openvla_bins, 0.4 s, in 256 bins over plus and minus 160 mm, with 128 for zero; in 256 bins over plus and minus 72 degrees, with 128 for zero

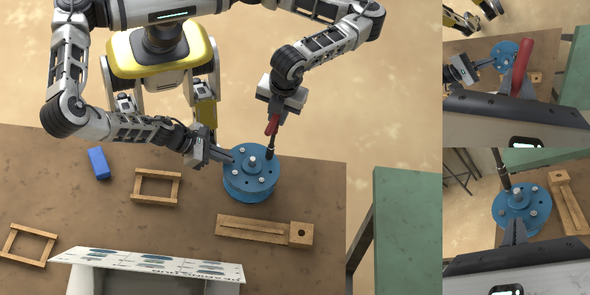R 16 27 1843, 80 33 50, -1 84 -54, 3. L 134 -71 1700, -5 54 84, 91 38 -19, 17. Base. Camera 2466, 6 -53 -84

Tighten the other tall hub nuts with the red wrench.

128 128 128 128 128 128 15 126 132 122 130 115 107 1 128 128 128
